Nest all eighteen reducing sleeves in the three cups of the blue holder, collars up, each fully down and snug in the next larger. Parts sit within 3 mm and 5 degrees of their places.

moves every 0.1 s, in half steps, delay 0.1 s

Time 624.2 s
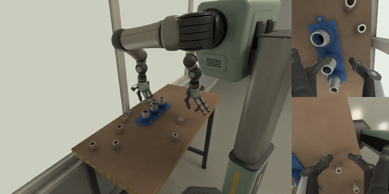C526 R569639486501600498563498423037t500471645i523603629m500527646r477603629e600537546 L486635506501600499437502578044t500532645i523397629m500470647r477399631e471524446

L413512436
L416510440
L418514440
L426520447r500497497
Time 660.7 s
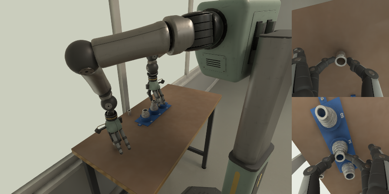C526 R507634509502600498563498423023t500478644i523578645m500519646r477578645e569525529 L454648426501600499437502577026t500524645i523407637m500480646r477406636e455524372

Rt500499500 L514436515i500503502r500507504
Rt500499500m500501500 L526438538i500505503r500507504
R504496500t500497500m500503500 L538452558i500503502r500506504
R502486502t500494500i500508496m500506500r500507496 L548466576i500503502r500507504
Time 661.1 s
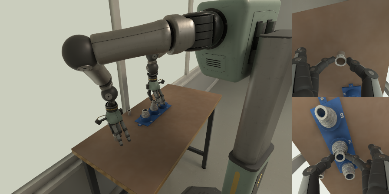C526 R508634509501600498563498423027t500476645i523578645m500520646r477579645e569525529 L457636432501600499437502577026t500524645i523412640m500480646r477414641e454521374

R504474500t500494500i500514492m500506500r500513492 L555476587i500503502e485496590
R512464495t500497500i500514492r500517489e501472506 L559482588i500502501r500502501
R523462488i500513491r500513491 L559480588r500501500
R546478473i500512491r500511492 L559480586
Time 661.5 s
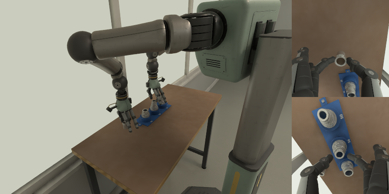C526 R509628509501600498563498423038t500471645i523591638m500526647r477593637e571519531 L469631450501600498437502577026t500524645i523415642m500480646r477419644e452520393

R566500461i500509493r500507494 L559480586i500501500r500502501
R582518452 L559480588i500502501r500503501
R589528447i500503498r500502498 L559480588
R591532447 L557482587i500503502
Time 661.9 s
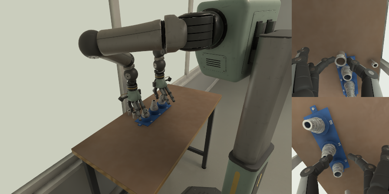C526 R523630500501600498563498423038t500471645i523601630m500527647r477601630e578522537 L481628469501600498437502577026t500524645i523416643m500480646r477422645e455521414

R589532447 L555484585e530498593
R578530454 L545490570e528496576
R562526461i500501499 L535496551i500500499
R544520473e506514501 L521506530
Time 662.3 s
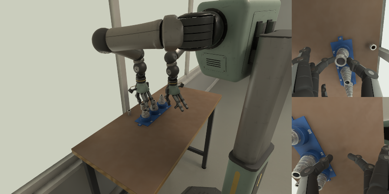C526 R540636490501600498563498423038t500471645i523601630m500527647r477602629e582529539 L492625486501600498437502577026t500524645i523418644m500480646r477423645e461521430

R526514483 L511512513i500500499
R511506493 L504510502i500504501
R506502495
Ri500502498 L500500500
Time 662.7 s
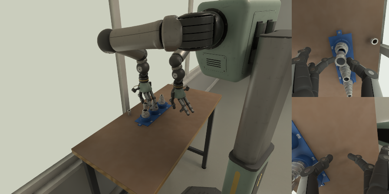C526 R545639487501600498563498423038t500471645i523601630m500527647r477602629e582530539 L494627489501600498437502577026t500524645i523421644m500480646r477423645e462523432

hold
hold
R502500500
hold
hold
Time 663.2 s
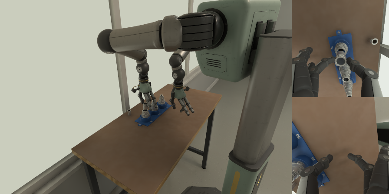C526 R545639487501600498563498423038t500471645i523601631m500527647r477602629e582530539 L494628489501600498437502577026t500524645i523422645m500480646r477423645e462523433

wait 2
L502500498502500500500
L500504496
L500506496
L502508498
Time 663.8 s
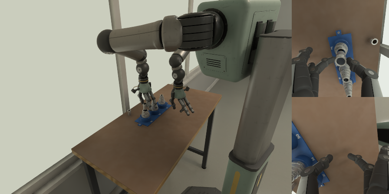C526 R545639487501600498563498423038t500471645i523601631m500527647r477602629e582530539 L494629489502600499437502577026t500524645i523422645m500480646r477423645e462524432

L504510500
L504512500
L502514498
L502516498
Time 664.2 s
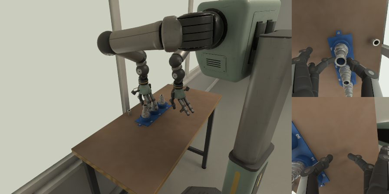C526 R545639487501600498563498423038t500471645i523601631m500527647r477602629e582530539 L494631489502600499437502577026t500524645i523422645m500480646r477423645e462525432

L502518498
L502518498
L502514500
L502510500
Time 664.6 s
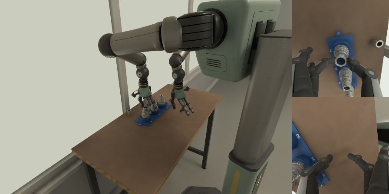C526 R545639487501600498563498423038t500471645i523601631m500527647r477602629e582530539 L494636489502600499437502577026t500524645i523422645m500480646r477423645e463528432

hold
hold
hold
L502500498t500495499m500507498
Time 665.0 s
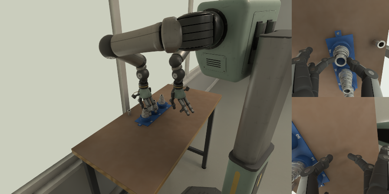C526 R545639487501600498563498423038t500471645i523601631m500527647r477602629e582530539 L494637489502600499437502577026t500524645i523422645m500480646r477423645e463528433

Lt500499500m500501500
Lt500501500m500499500
hold
Lt500501500m500499500
L502496500t500501500i500498499m500499500r500498499
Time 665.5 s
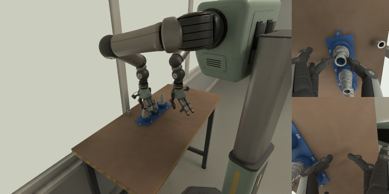C526 R545639487501600498563498423038t500471645i523601631m500527647r477602629e582530539 L494637489502600499437502577030t500526645i523422645m500478647r477423645e463528432

L502486500t500505500i500495498m500494500r500495498
L502474500t500502500i500490495m500498500r500490495
L496460502t500504500i500489494m500496500r500487493
L489454509500504500500t500502500i500488493r500486492
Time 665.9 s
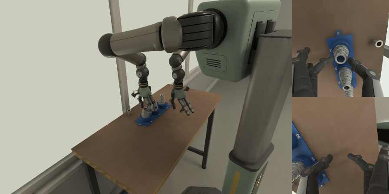C526 R545639487501600498563498423038t500471645i523601631m500527647r477602629e582530539 L493632489502600499437502577036t500528645i523414641m500475647r477414641e462526432

L468468521500510500500t500501500i500489493r500487491
L447488536500514500500i500491494r500490492
L432508547500518500500i500492494m500499500r500493494
L421520554500520500500i500494495
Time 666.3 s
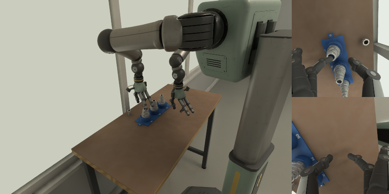C526 R545639487501600498563498423038t500471645i523601631m500527647r477602629e582530539 L482629496502600499445502583039t500530645i523402633m500473647r477400631e463523434

L421530552498520502500
L430536547500520502500i500497498
L449544535500516502500r500499499
L468548519500508502500
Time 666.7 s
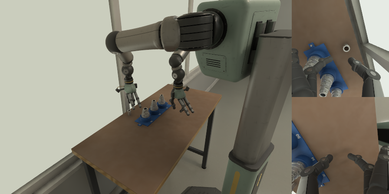C526 R545640487501600498563498423038t500471645i523601631m500527647r477602629e582530539 L467637507501600498457503590040t500530645i523397629m500472647r477398630e470527444

L485540508502504502500
L496524502
R502498498 L502514498
hold
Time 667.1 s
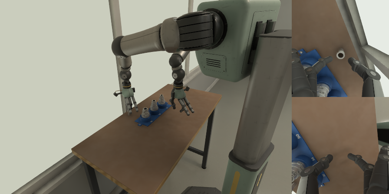C526 R545639487501600498563498423038t500471645i523601631m500527647r477602629e582530539 L465644508501600498459502591040t500530645i523397629m500472647r477398629e473532447

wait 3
L502498498
hold
L502498496
hold
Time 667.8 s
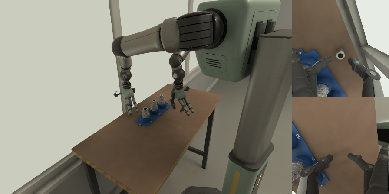C526 R545639487501600498563498423038t500471645i523601631m500527647r477602629e582530539 L465644508501600498459502591040t500530645i523397629m500472647r477398629e473532447

hold
hold
L502506496t500499500m500501500
L501516494t500498500m500502500
L501520494t500497499m500504499
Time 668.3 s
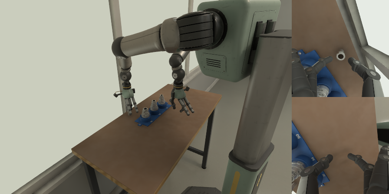C526 R545639487501600498563498423038t500471645i523601631m500527647r477602629e582530539 L465646508501600498459502591039t500529645i523397629m500473647r477398629e473533447

L502520496t500494499i500503502m500509498r500504504
L502516498t500497500i500501500m500502500r500499500
L502512500t500496501i500499499m500503501
Lt500496500m500503501r500499499
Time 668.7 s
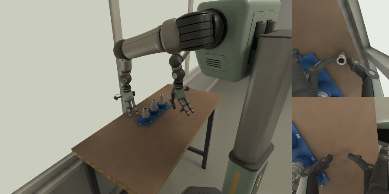C526 R545639487501600498563498423038t500471645i523601631m500527647r477602629e582530539 L464650508501600498459502591030t500525645i523399630m500478646r477398630e475536448

Lt500495500
Lt500495500m500505500
Lt500495500m500505500
Lt500499500m500502500
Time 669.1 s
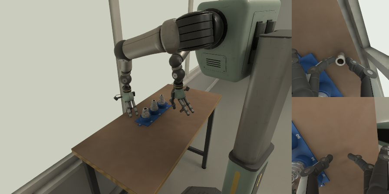C526 R545639487501600498563498423038t500471645i523601631m500527647r477602629e582530539 L464651508501600498459502591022t500521645i523397629m500481647r477399631e475536448

Lt500496498i500502502m500507497r500499499
Lt500493497i500506505m500513495r500503502
L504496498t500490496i500506505m500515494r500506505
L504486498i500506505m500514495r500507505
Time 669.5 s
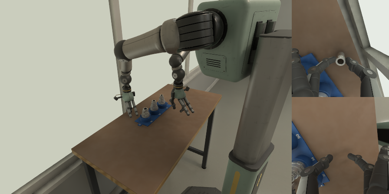C526 R545639487501600498563498423038t500471645i523601631m500527647r477602629e582530539 L465651508501600498459502591020t500520645i523401633m500482646r477404635e475536448

L504472498i500506505r500505504
L508450495i500506505r500504502e485464495
L515430490500496500500i500507505r500501501
L532424479500492500500
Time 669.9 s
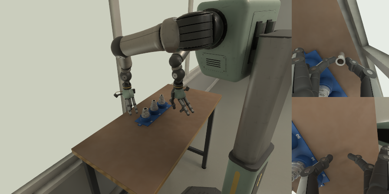C526 R545639487501600498563498423038t500471645i523601631m500527647r477602629e582530539 L466641507500600499458501591020t500520644i523408638m500482646r477412641e471528445

L553434466498488500500
L568446455498484500500i500504502r500499499
L578454452500480498500
L578460452500480498500i500504502
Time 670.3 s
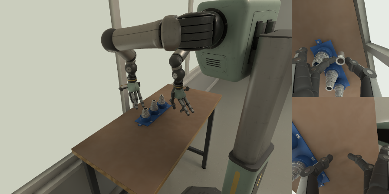C526 R545639487501600498563498423038t500471645i523601631m500527647r477602629e582530539 L479628498501600499447501585020t500520644i523414641m500482646r477414642e464522435

L574466454498482500500i500505503
L562476461498484500500
L549486471500488498500
L530500483500494498500e500500500
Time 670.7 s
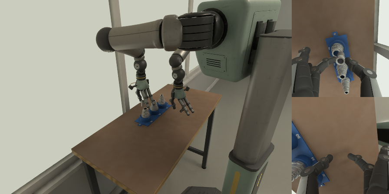C526 R545639487501600498563498423038t500471645i523601631m500527647r477602629e582530539 L492623490501600499438501578020t500520644i523418644m500482646r477416643e461521431

L515510490
L506508497
L504504498
L502500500
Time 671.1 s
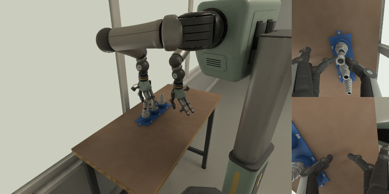C526 R545639487501600498563498423038t500471645i523601631m500527647r477602629e582530539 L494625489501600499437502578020t500520644i523419644m500482646r477416643e461522431

hold
hold
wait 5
L502500500500498496500
L500504502499498494500
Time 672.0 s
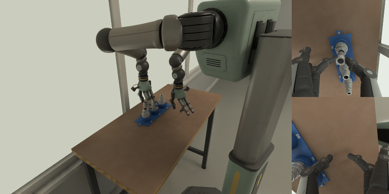C526 R545639487501600498563498423038t500471645i523601631m500527647r477602629e582530539 L494625489502600498437502578020t500520644i523419644m500482646r477416643e461522431

L500506500499500494500
L502506500
L502508498
L502512498
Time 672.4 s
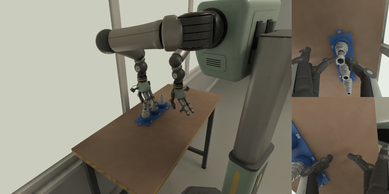C526 R545639487501600498563498423038t500471645i523601631m500527647r477602629e582530539 L494627489505600498437505577020t500520644i523419644m500482646r477416643e461523431

L502514498
L502516500
L502518500
L502518498
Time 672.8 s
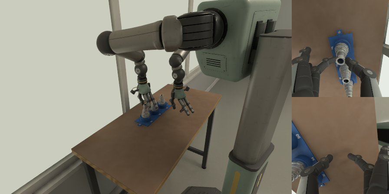C526 R545639487501600498563498423038t500471645i523601631m500527647r477602629e582530539 L494630489505600498437505577020t500520644i523419644m500482646r477416643e462525431

L502514498
L502510498
hold
L502500500
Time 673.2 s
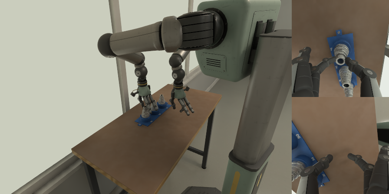C526 R545639487501600498563498423038t500471645i523601631m500527647r477602629e582530539 L494634489505600498437505577020t500520644i523419644m500482646r477416643e462527431

hold
hold
Lt500493498m500511496r500497498
L504500498t500498500m500504499r500499499
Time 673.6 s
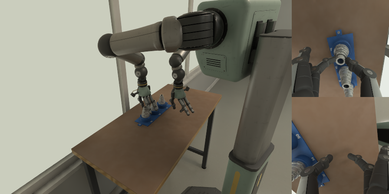C526 R545639487501600498563498423038t500471645i523601631m500527647r477602629e582530539 L493634489505600498437505577020t500520644i523419644m500482646r477416643e462527432

Lt500501500m500499500r500499500
hold
L502498500t500501500m500499500r500498499
L502496500m500499500
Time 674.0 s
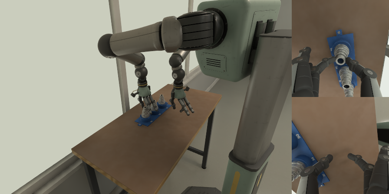C526 R545639487501600498563498423038t500471645i523601631m500527647r477602629e582530539 L494634489505600498437505577024t500522645i523419644m500481647r477416643e462527432

L502486500t500503500i500496498m500496500r500496498
L502474498t500502500i500495497m500498500r500496497
L499464490500500502500t500505500i500493496m500496500r500494496
L494458479t500507500i500490493m500493500
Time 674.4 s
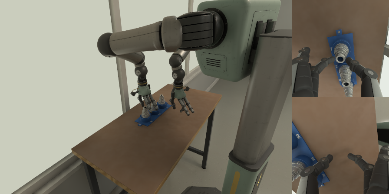C526 R545639487501600498563498423038t500471645i523601631m500527647r477602629e582530539 L493630489505600498437505577028t500524645i523415642m500478647r477414642e461525430

L483460455t500510500i500489492m500490500r500488491
L471470431500500502500i500490492m500491500r500492494
L463480415i500491493
L463486413500500504500t500503500i500493495r500489491e476480418
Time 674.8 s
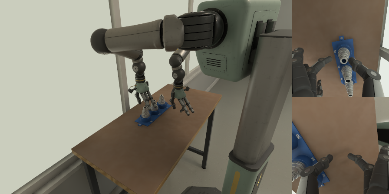C526 R545639487501600498563498423038t500471645i523601631m500527647r477602629e582530539 L488623478503600499437503577047t500533645i523403634m500468647r477408638e455520416

L470492423
L476492438498500502500r500492493
L484494457
L494496477i500499499
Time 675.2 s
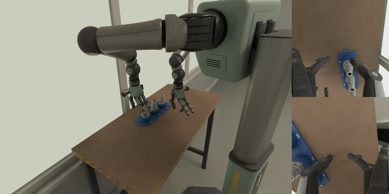C526 R545639486501600498563498423038t500471645i523601631m500527647r477602629e582530539 L481621462502600499437502577050t500534645i523399630m500467647r477399630e452518402

L497498488i500498498r500499499
hold
hold
hold
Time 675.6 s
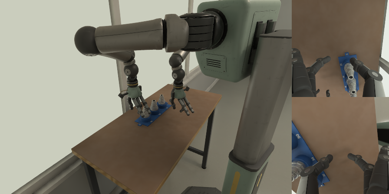C526 R545639487501600498563498423038t500471645i523601631m500527647r477602629e582530539 L480621460502600498437502577050t500534645i523399631m500467647r477398630e452518401

hold
hold
hold
hold
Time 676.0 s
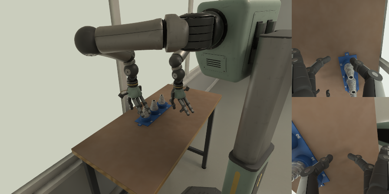C526 R545639487501600498563498423038t500471645i523601631m500527647r477602629e582530539 L480621460502600498437502577050t500534645i523399631m500467647r477398629e452518401

hold
hold
hold
hold
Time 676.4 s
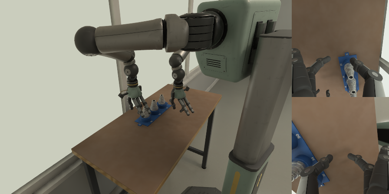C526 R545639487501600498563498423038t500471645i523601631m500527647r477602629e582530539 L480621460502600498437502577050t500534645i523399631m500467647r477398629e452518401

done
